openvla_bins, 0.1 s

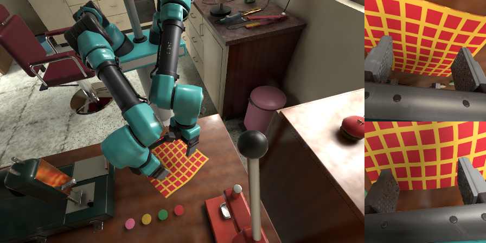R -88 145 602, 29 44 85, 66 55 -51, 79. L 0 79 644, -9 74 66, 66 54 -52, 79. Camera 599, -11 -62 -78

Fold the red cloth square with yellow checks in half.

128 129 131 128 128 128 214 129 129 132 128 128 128 215
